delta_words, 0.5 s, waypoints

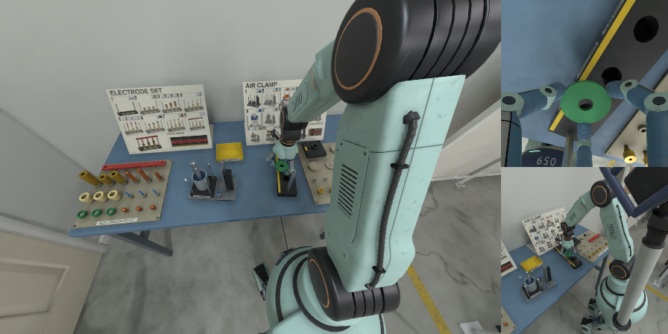R 134 585 428, 0 100 0, 100 0 -4, 53, tips 0 -33 146, 31 18 146, -30 17 147. Base. Head -24 54. Camera 1520, 0 81 58, 100 0 0

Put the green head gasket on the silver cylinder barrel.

R left 119 up 137 near 7 tipnear 1 ccw 27 close 15t500507498i491495498m509495498
